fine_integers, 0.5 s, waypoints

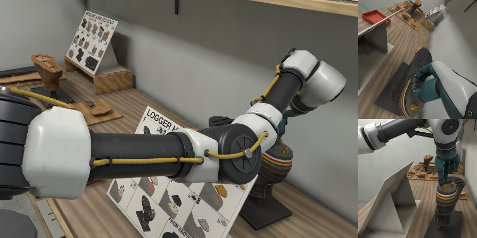R 490 -598 238, 0 1 -100, 84 55 0, 7, tips 15 36 124, 25 59 125, 6 56 124, -10 42 56, -23 41 51. Base. Camera -267 -396 658, 90 4 -44, 7 -100 4
49000,-59803,23809,-14943,-27585,-76,672,1510,3579,12366,2476,5893,12488,600,5609,12365,-1041,4207,5632,-2267,4145,5138,0,0,0

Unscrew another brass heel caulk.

49062,-59728,23780,-14978,-27583,-81,2680,1451,2648,12365,2357,6817,12500,605,6774,12466,-1038,4095,6323,-2181,4040,5752,-1,5,0
